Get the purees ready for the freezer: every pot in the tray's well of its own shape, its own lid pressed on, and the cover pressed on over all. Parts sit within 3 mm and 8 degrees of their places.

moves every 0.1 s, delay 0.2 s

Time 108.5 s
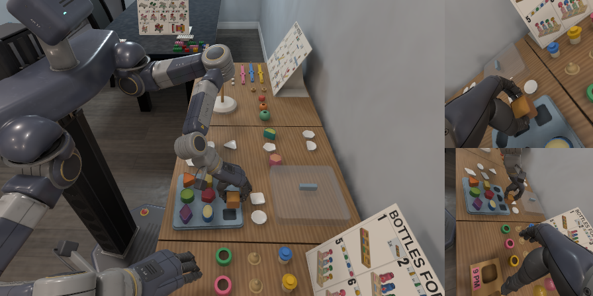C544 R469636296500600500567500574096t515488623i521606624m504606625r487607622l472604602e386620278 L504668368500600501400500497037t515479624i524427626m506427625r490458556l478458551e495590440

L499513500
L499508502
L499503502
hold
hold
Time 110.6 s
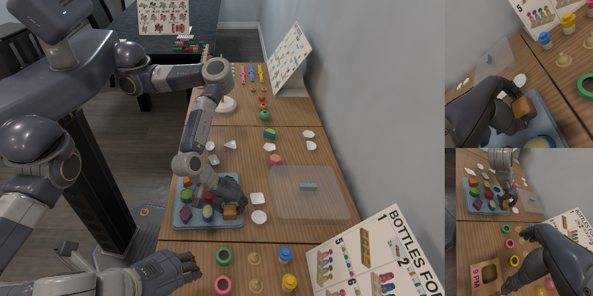C544 R469636296500600501567500574096t515488623i521606624m504606625r487607622l472604602e385620278 L503679366501600501400501496037t515479624i524427626m506427625r490458556l478458551e495597436

L500500501
L500500501
hold
L499500501
hold
L499501501
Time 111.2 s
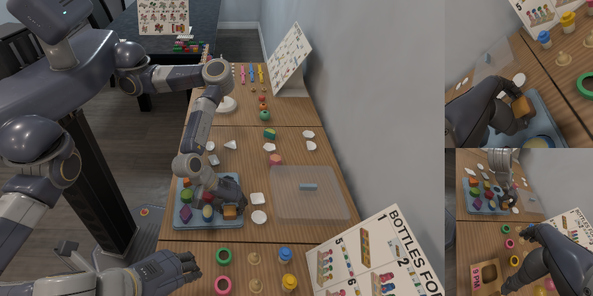C544 R469636296500600501567500574096t515488623i521606624m504606625r487607622l472604602e385620278 L503680366501600501400501496037t515479624i524427626m506427625r490458556l478458551e495597436

hold
L500501500
hold
L500501501
L499499501
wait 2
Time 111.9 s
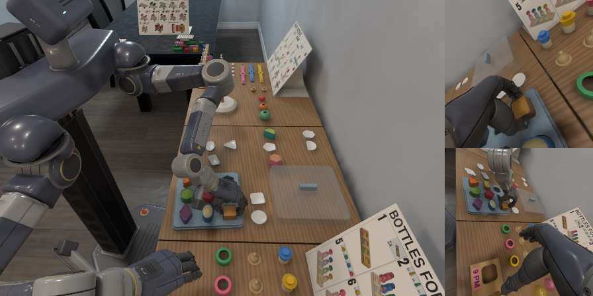C544 R469636296500600500567500574096t515488623i521606624m504606625r487607622l472604602e386620278 L504680366501600501400501496037t515479624i524427625m506427625r490458556l478458551e495598435

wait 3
Lt500492499i500504499m500504499
Lt501500500i500501500m500501500
Lt500502500i500499500m500498500
Lt500502500i500497500m500497500
Lt500503500i500496500m500496500
Lt500503500i500496500
L500500501m500498500r500501502l500501501
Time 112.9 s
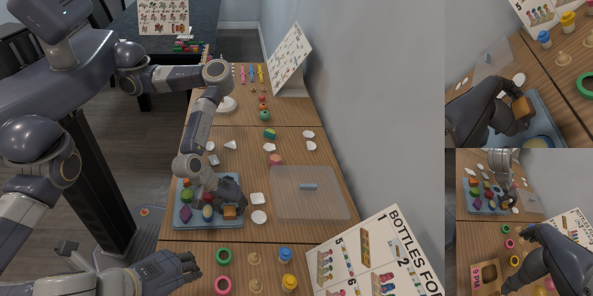C544 R469636296500600501567500574096t515488623i521606624m504606625r487607622l472604602e385620278 L503680366501600501400501496042t515482624i524425625m506424625r490458556l478458551e495598435

Lt500502500r500500504l501502503
Lm500499500r500501503l500502505
Lr500501506l500500504
Ll500501503
Lr500501504l500500502
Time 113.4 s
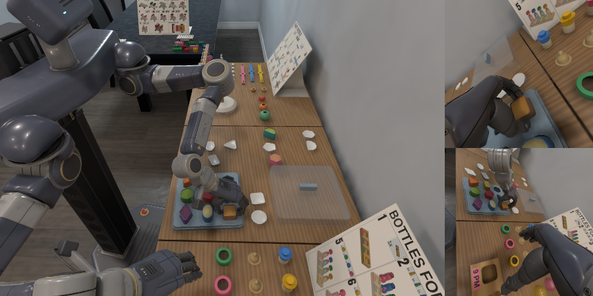C544 R469636296500600501567500574096t515488623i521606624m504606625r487607622l472604602e385620278 L504680366501600501400501496048t515485624i524422626m506422625r490459560l478460555e495598435

Ll500500502
L499497501r500500502l500500502
L498492501
L499486502l501501501
L500479502
